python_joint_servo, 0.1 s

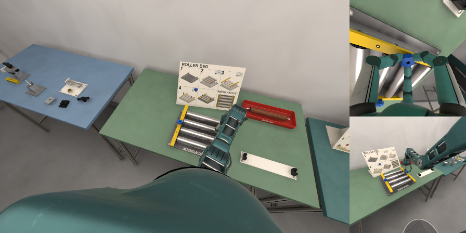R joints 11 34 59 6 -65 168, 576 -91 85, -21 0 -98, -98 0 21, 25, tips 0 -20 150, 18 10 151, -19 11 151. Torso joints 828. Base. Camera 99 26 861, 52 21 -83, 37 -93 0
arm.servo_j([0.190, 0.591, 1.028, 0.104, -1.139, 2.928])
arm.gripper.move(0.025)
arm.move_thumb(0.000, -0.020, 0.150)
arm.move_index(0.018, 0.010, 0.151)
arm.move_middle(-0.019, 0.011, 0.151)
torso.move(0.828)
base.move(0.000, 0.000, 0.000)

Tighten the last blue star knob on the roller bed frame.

arm.servo_j([0.192, 0.589, 1.039, 0.108, -1.151, 2.918])
arm.gripper.move(0.011)
arm.move_thumb(0.000, -0.011, 0.146)
arm.move_index(0.006, 0.004, 0.145)
arm.move_middle(-0.007, 0.004, 0.145)
